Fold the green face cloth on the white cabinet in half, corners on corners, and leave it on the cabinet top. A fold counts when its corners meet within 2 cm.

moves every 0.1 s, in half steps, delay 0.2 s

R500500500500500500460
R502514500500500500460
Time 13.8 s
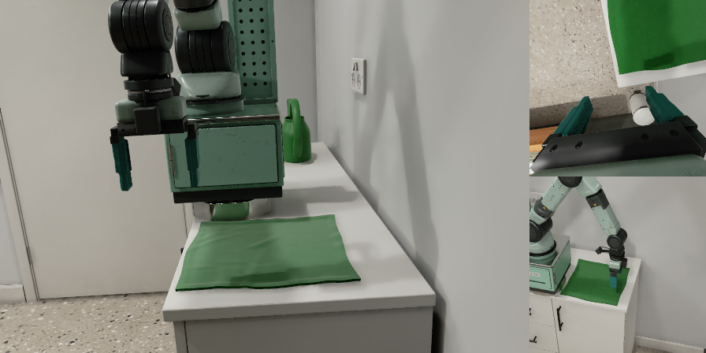C516 R458547420500600500600500503094e462421466

R504534501500500500460
R509558505500500500460
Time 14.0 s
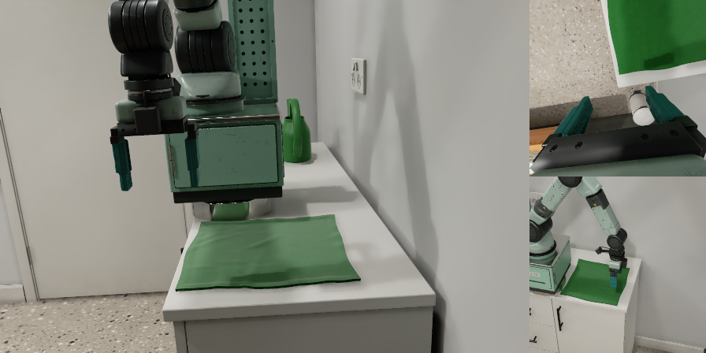C516 R458547420500600500600500503094e462421466

R511578504500500500460
R511590504500500500471
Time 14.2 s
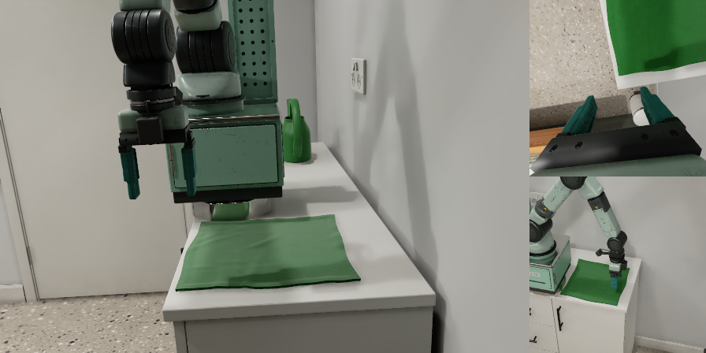C516 R459552420500600500600500502070e462423463

R509598503
R507592503
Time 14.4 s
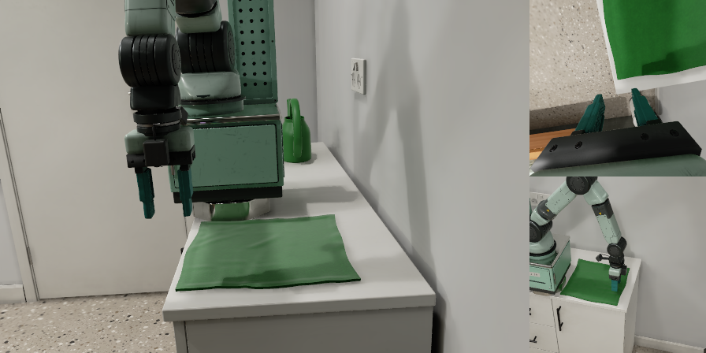C516 R460561421500600500600500503041e462428457

R505580503
R504564501
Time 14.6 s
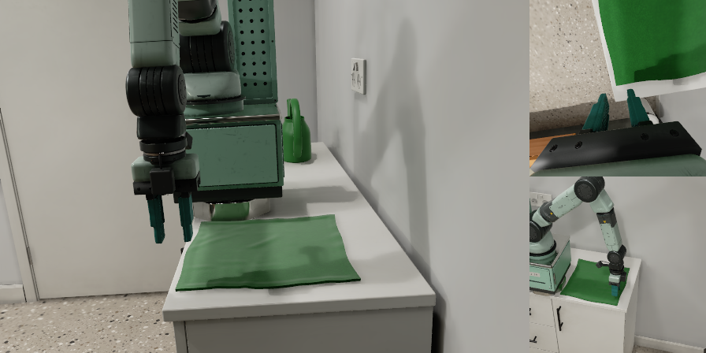C516 R461572421500600501600500502034e462435450

R502548500
R500526498
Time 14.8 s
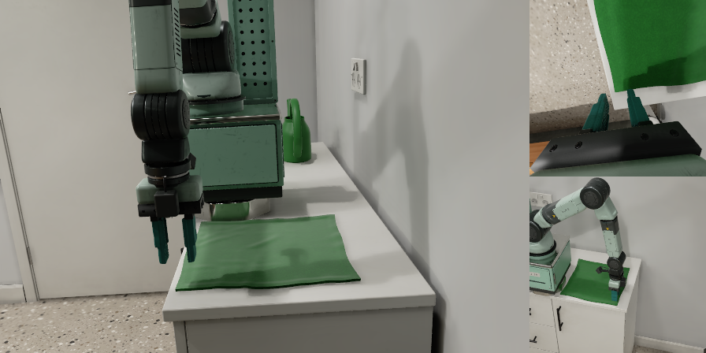C516 R461580421500600501600500502034e462442444

R500510500
hold
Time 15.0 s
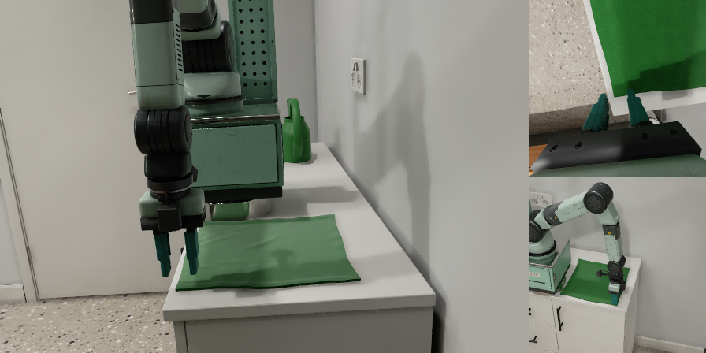C516 R462585421500600500600500502034e462446441

hold
R500500500
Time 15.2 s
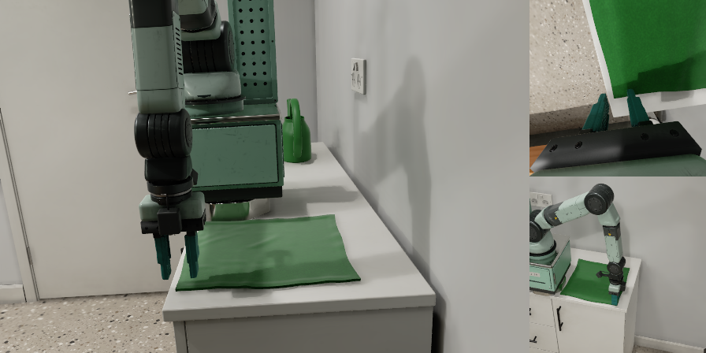C516 R462585421500600500600500502034e462447440

R500510500
R500520500
R500522502
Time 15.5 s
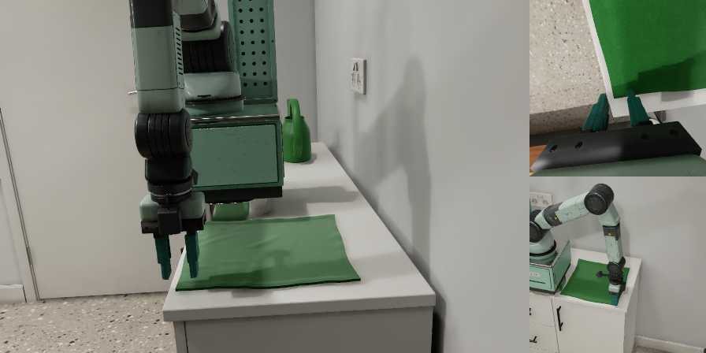C516 R462586421500600500600500502034e462447440

R500520502
R500514498
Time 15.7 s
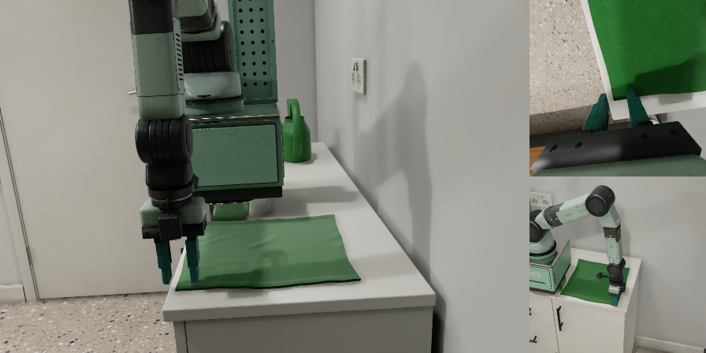C516 R462588421500600500600500502034e462449439

R500508498
R500504500
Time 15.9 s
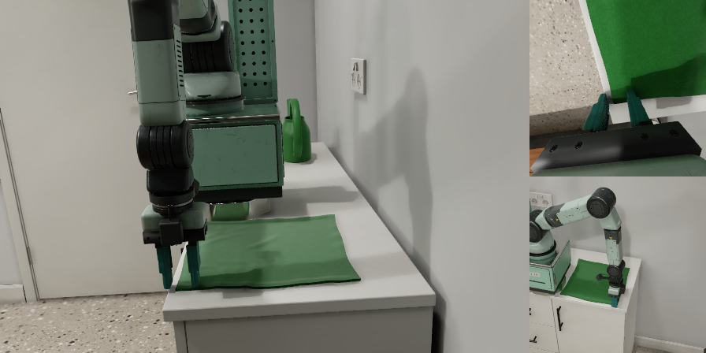C516 R462590421500600500600500502034e462451438

R500504500498500500491
hold
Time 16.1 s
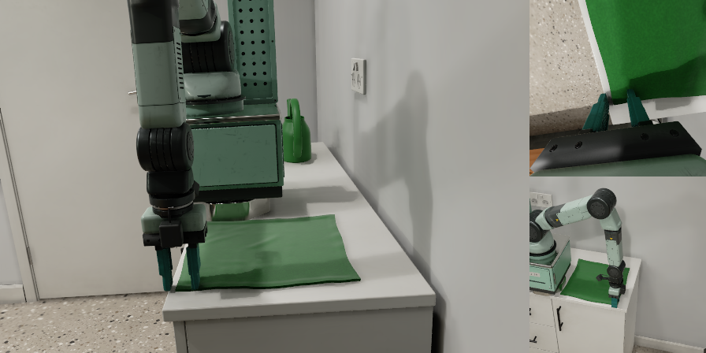C516 R462591421500600500600500502034e462452437

R502504502500500502482
R504504501
